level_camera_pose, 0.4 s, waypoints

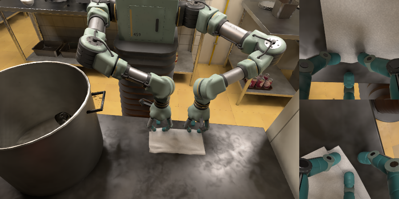R 61 678 521, 0 100 0, 85 0 53, 32, tips 0 -24 146, 21 12 146, -21 12 146. L 221 678 517, 1 100 -1, -89 0 -45, 32, tips 0 24 146, 20 -12 146, -21 -12 146. Camera 693, 2 70 72, 100 -3 0
R515670380500600500585500553032t500500500i500500500m500500500 L555670379501600499411500455032t500500500i500500500m500500500

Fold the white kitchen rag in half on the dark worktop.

R516670380500600500585500553019t500507500i494497500m505497500 L554670379501600500411501455019t500493500i495504500m506504500
